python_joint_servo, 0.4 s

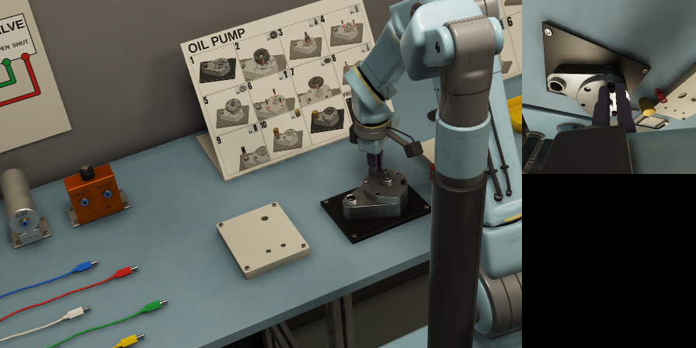R joints 8 21 6 121 -16 45 -45, 472 -25 73, 0 -1 -100, 56 -83 1, 9. Torso joints 437. Camera -518 540 972, 75 -25 -61, -40 -91 -12
arm.servo_j([0.141, 0.363, 0.101, 2.105, -0.272, 0.781, -0.791])
arm.gripper.move(0.009)
torso.move(0.437)

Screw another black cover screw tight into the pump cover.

arm.servo_j([-0.041, 0.374, -0.121, 2.091, -0.136, 0.789, -0.009])
arm.gripper.move(0.001)
